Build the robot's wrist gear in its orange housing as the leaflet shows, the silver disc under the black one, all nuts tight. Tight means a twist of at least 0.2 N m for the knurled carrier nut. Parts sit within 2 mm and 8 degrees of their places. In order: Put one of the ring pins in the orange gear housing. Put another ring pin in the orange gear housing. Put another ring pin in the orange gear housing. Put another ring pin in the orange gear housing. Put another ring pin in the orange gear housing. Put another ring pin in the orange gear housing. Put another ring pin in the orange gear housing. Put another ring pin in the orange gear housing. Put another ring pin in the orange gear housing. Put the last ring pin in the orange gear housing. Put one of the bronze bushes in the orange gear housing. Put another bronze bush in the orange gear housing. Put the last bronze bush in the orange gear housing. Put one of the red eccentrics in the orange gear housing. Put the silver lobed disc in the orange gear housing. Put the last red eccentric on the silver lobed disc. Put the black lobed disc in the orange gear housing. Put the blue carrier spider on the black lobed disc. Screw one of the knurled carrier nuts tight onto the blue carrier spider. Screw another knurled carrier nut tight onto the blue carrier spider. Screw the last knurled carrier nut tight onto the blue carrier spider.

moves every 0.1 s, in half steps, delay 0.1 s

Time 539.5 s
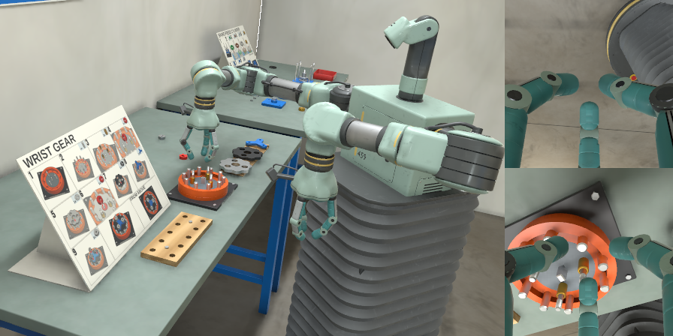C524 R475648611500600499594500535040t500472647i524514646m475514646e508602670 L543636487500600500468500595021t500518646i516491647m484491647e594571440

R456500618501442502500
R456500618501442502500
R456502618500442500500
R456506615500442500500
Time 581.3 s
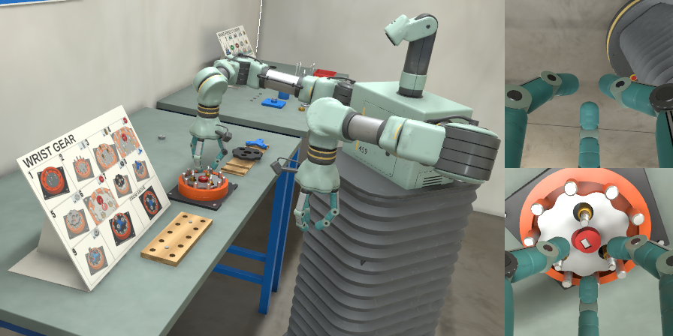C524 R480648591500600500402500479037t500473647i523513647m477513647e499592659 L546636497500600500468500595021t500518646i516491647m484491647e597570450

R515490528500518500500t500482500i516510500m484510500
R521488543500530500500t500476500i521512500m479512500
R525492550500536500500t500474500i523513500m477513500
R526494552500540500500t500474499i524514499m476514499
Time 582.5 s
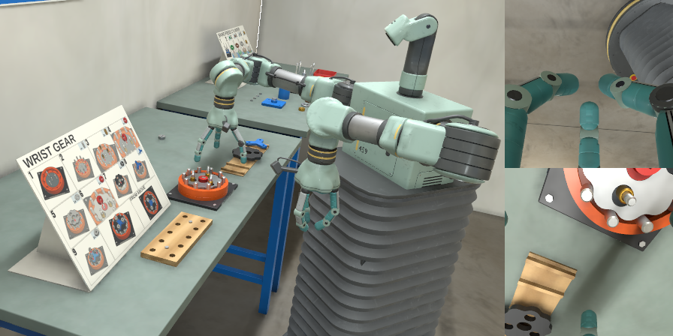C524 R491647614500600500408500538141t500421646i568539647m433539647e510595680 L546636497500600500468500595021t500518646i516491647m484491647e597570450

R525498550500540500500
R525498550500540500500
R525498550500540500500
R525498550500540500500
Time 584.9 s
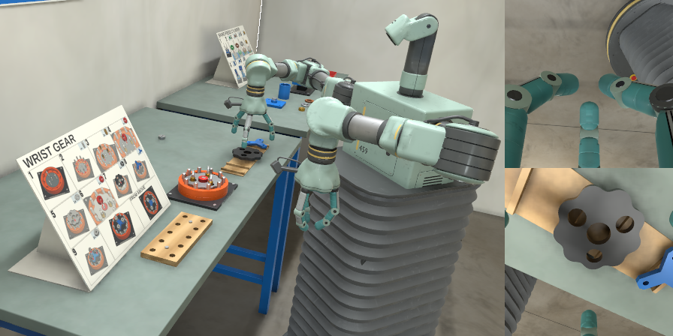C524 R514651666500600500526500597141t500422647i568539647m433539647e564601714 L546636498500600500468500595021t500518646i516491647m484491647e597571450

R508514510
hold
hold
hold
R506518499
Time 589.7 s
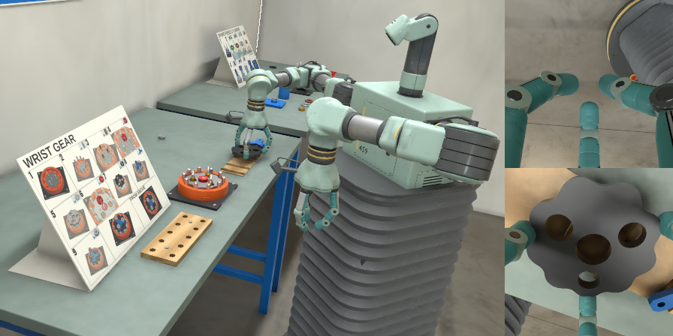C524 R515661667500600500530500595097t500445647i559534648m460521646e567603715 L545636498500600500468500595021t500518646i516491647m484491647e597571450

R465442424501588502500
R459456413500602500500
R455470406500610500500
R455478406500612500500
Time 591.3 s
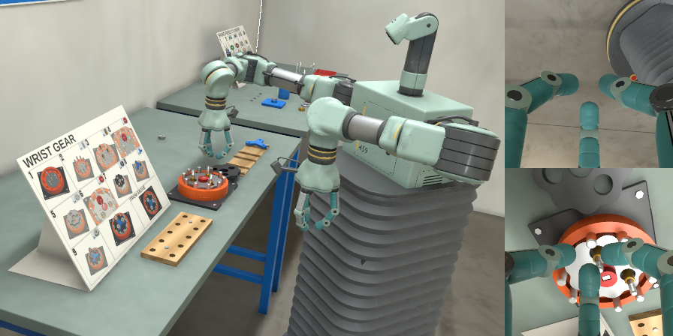C524 R484647605501600500530500405009t500482640i515508640m498501635e506593673 L546636497500600500468500595021t500518646i516491647m484491647e597570449

Rt500495505i505503506m490505509
Ri500500502m499500503
R504498503498500501500t500505500i497498500m503498500
R503498501t500505500i496498500m504498500
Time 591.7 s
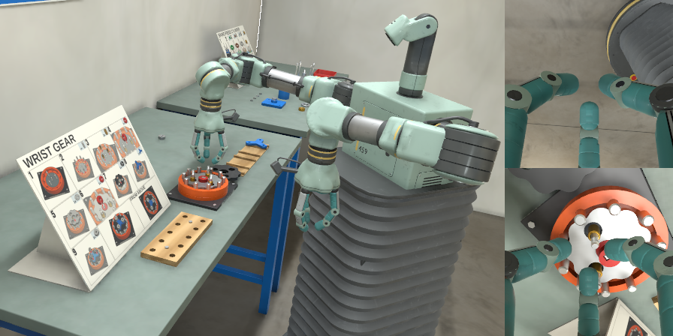C524 R482646600500600501513501401027t500475646i520512647m487507647e502593667 L546636497500600500468500595021t500518646i516491647m484491647e597571450

Rt500505500i496498500m504498500
Rt500505500i496498500m504498500
Rt500505500i496498500m504498500
Rt500505500i496498500m504498500
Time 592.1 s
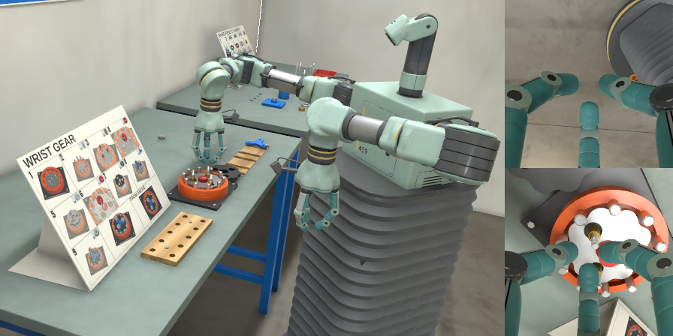C524 R481646600501600500513500401015t500482646i516509646m491505647e503593667 L546636497500600500468500595021t500518646i516491647m484491647e597571450

Rt500505500i496498500m504497500
Rt500505500i496497500m504498500
Rt500505500i496497500
Rt500505500i496497500
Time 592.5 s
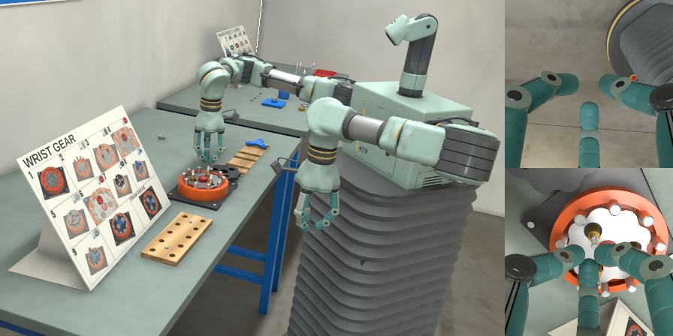C524 R482646600501600500513500401005t500488647i511507647m495503647e503593668 L546636497500600500468500595021t500518646i516491647m484491647e597571450

R503498501t500501500i499500500m497502500
R508498510500488500500t500490500i507504500m487507500
R515498524500472500500t500482500i515509500m480511500
R521498534500458500500t500478500i521512500m476514500
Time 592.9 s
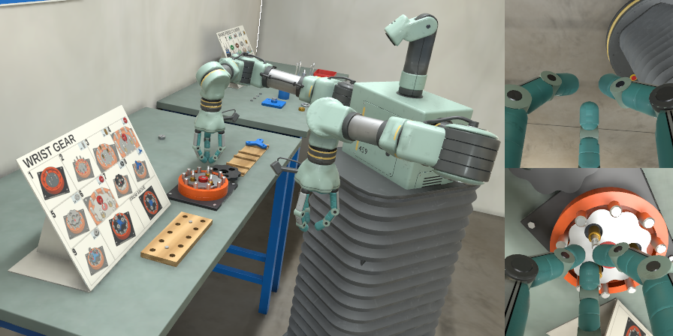C524 R482646601501600500517500401013t500484647i513507647m489507647e503593668 L546636497500600500468500595021t500518646i516491647m484491647e597571450

R524498539500452500500t500474500i524514500m475514500
R524498539500450500500t500473500i525514500m475514500
R524498539500450500500t500472499i525514499m475514499
R524498539500450500500t500473499i524514499m476514499
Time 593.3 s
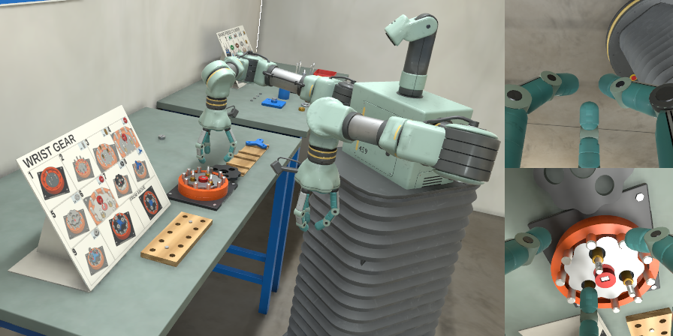C524 R485647608500600500544500410079t500452647i541523647m460523648e506592674 L546636497500600500468500595021t500518646i516491647m484491647e597571450

R524500539500450500500t500477500i523514499m477514499
R524500539500450500500t500484500
R524502539500450500500t500493500
R521502539501452502500t500497500m497501500
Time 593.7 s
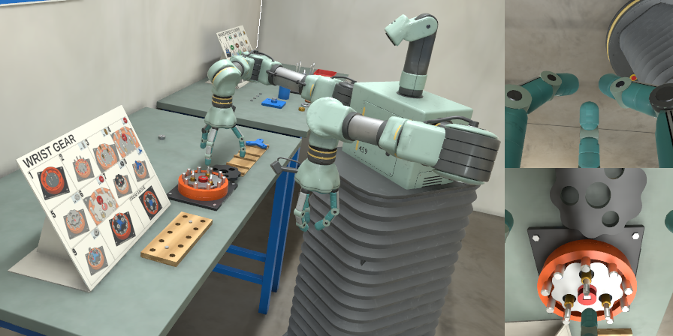C524 R489647615500600500569500427137t500424647i566539647m434539647e511593681 L546636497500600500468500595021t500518646i516491647m484491647e597571450

R523506538501452502500i501500500m499500500
R522510536500454500500
R522516536500458500500
R518522529500470500500
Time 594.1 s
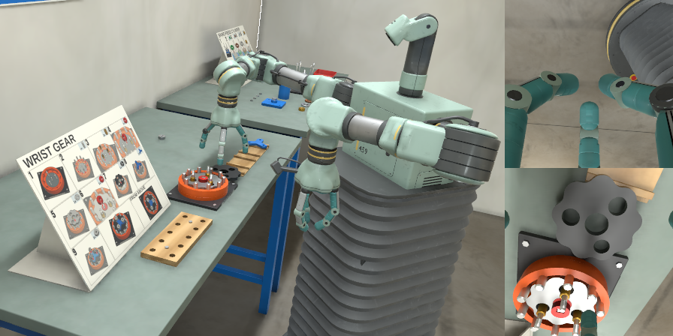C524 R493649621500600500586500450140t500422647i568539646m432539647e516593687 L546636497500600500468500595021t500518646i516491647m484491647e597571450

R514530522
R509526513
hold
R503502501500500500500
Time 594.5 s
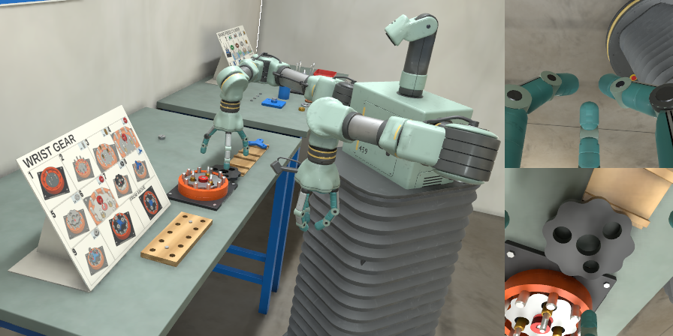C524 R495654625500600500591500459140t500422647i568539646m432539647e520595691 L546636497500600500468500595021t500518646i516491647m484491647e597571450

hold
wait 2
R504500500
R506504499502500499500
R508508498504500498500
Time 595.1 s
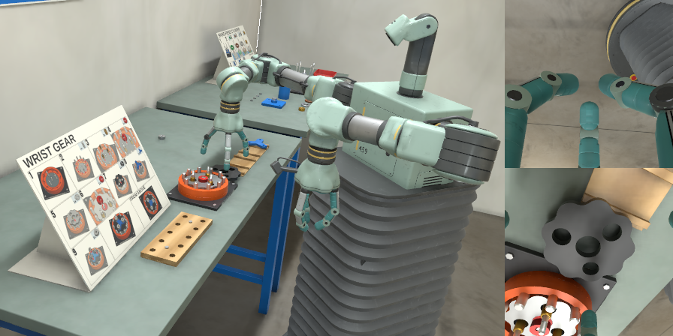C524 R495654625500600500591500459140t500422647i568539646m432539647e520596691 L546636497500600500468500595021t500518646i516491647m484491647e597571450

R508510498
R507510501504500498500
R507512501
R504512500
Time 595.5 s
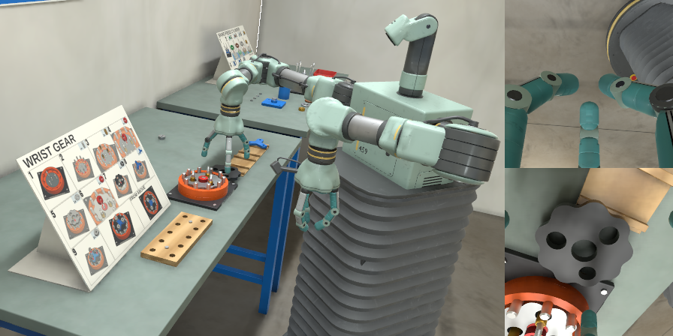C524 R496656625501600502591500459140t500422647i568539646m432539647e519596690 L546636497500600500468500595021t500518646i516491647m484491647e597571450

R504512500
R504512500501500497500
R504510500
R504510498
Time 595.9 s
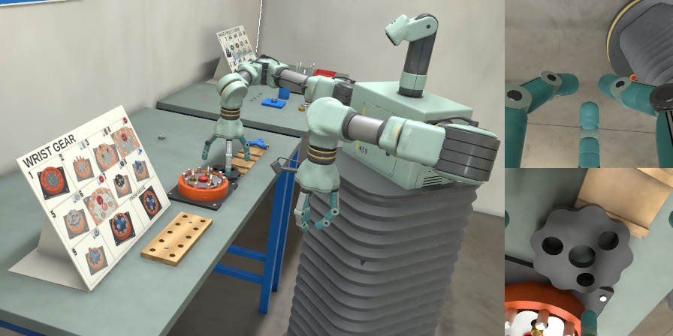C524 R496659625502600502591499459140t500422647i568539646m432539647e519597690 L546636497500600500468500595021t500518646i516491647m484491647e597571450

R504510498
R502512499
R503512501
R503512501
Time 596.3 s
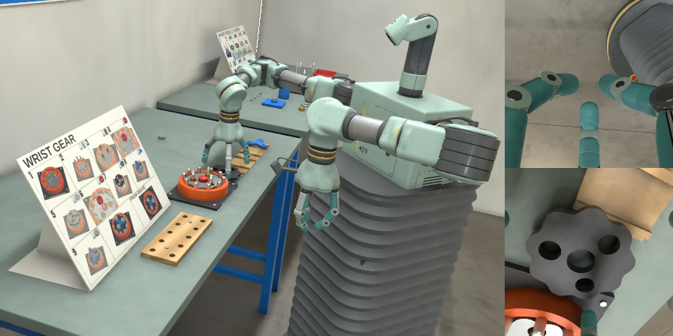C524 R496661625503600502591498459140t500422647i568539646m432539647e519598690 L546636497500600500468500595021t500518646i516491647m484491647e597571450

R502512499
R504512498
R504512498
R502508499
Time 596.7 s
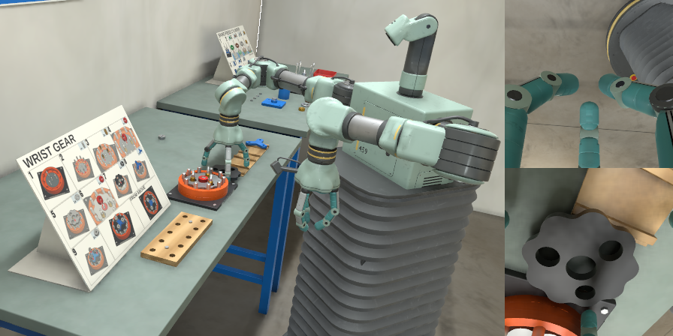C524 R496664625503600502591498459140t500422647i568539646m432539647e519598690 L546636497500600500468500595021t500518646i516491647m484491647e597571450

R502504499
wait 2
Rt500502500i498499500m501499500
Rt500505500i495497500m504498500
hold
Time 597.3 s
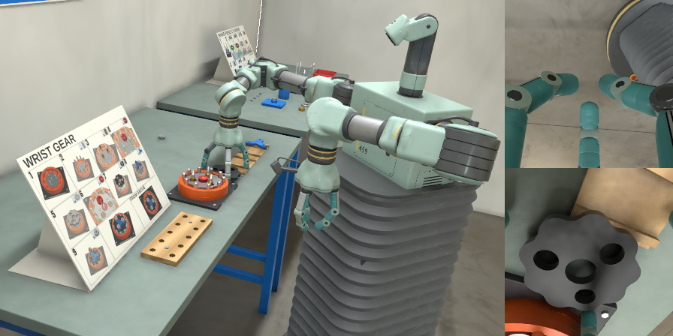C524 R496665625503600502591498459140t500422647i567539646m433539647e519599690 L546636497500600500468500595021t500518646i516491647m484491647e597571450

Rt500503500i496497500m505497500
R503498501t500502499i495497500m505497500
Rm505497500
Rt500502500i495498500m505497500
Rt500503500i495498500m505497500
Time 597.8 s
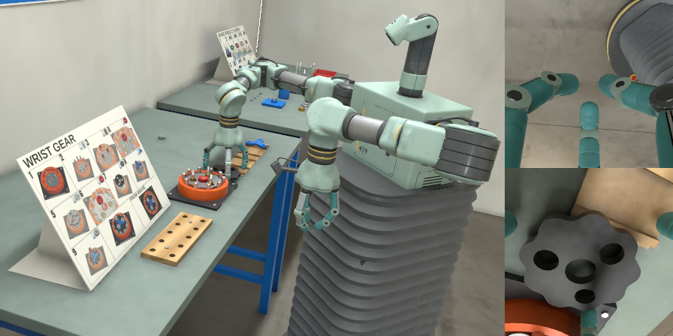C524 R496665625503600502591498459125t500428646i559534646m438536646e519599690 L546636497500600500468500595021t500518646i516491647m484491647e597571450

Rt500504500i495497500m501499500
Rt500504500i495497500m501499501
Rt500504500i495497500
Rt500503500i495497500
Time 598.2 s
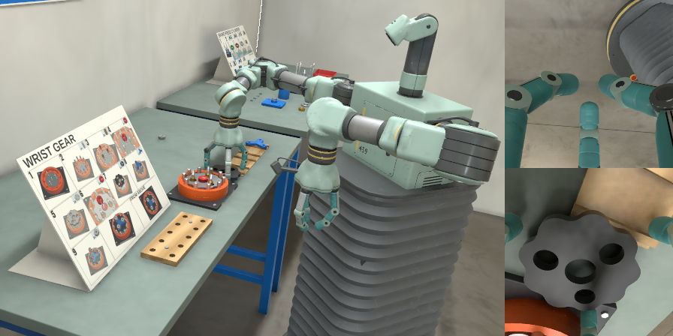C524 R496665625503600502591498459117t500433646i553531646m439535646e519599690 L546636497500600500468500595021t500518646i516491647m484491647e597571450

Rt500503500i495497500
Rt500503500i495497500
Rt500503500i495497500
Rt500503500i495497500
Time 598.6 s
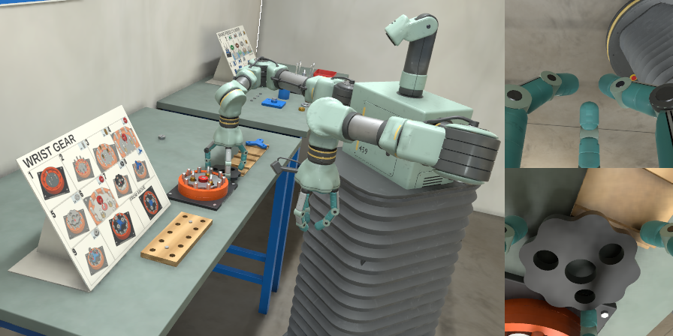C524 R496665625503600502591498459110t500437646i547527646m439535646e519599690 L546636497500600500468500595021t500518646i516491647m484491647e597571450

Rt500503500i495497500
Rt500503500i496497500
Rt500503500i499500500
Rt500503500
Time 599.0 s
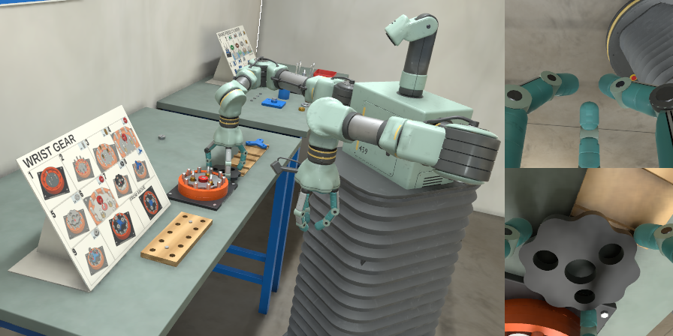C524 R496665625503600502591498459104t500441646i543525646m439535646e519599690 L546636497500600500468500595021t500518646i516491647m484491647e597571450

Rt500503500m501500500
Rt500503500
hold
Rt500502500
hold
Rt500502501i493496500m509495502
Rt500512500i482489497m521488502
Rt500521497i471483492m533481500
Rt500522497i471484492m534480500
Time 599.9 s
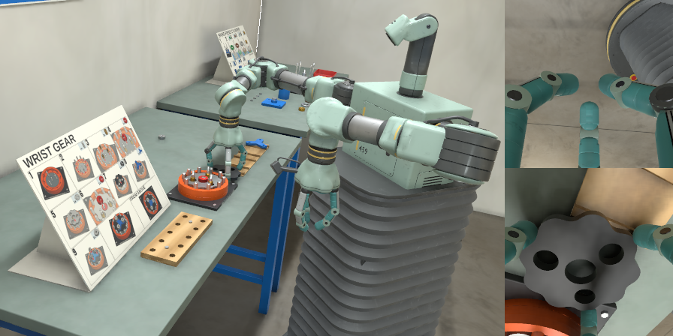C524 R496665625503600502591498459099t500445647i542524646m440535646e519599690 L546636497500600500468500595021t500518646i516491647m484491647e597571450

Rm534480499
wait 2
R502474499499500503500m533480499
R502446499
R499414494498500505500
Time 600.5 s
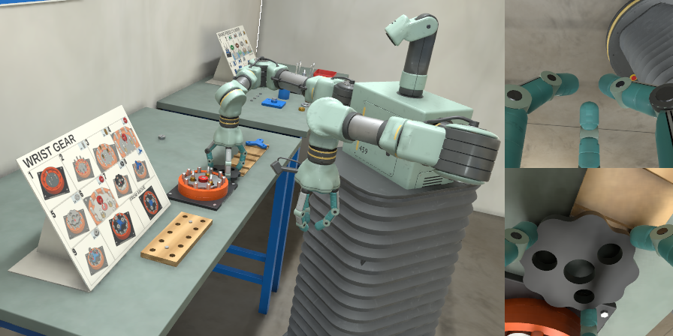C524 R496665625503600502591498459097t500446647i541523646m441534646e519599690 L546636497500600500468500595021t500518646i516491647m484491647e597571450

R499396487498506505500e495466496
R493396472498536505500e479460475
R488410454499572503500
R480434438500598500500
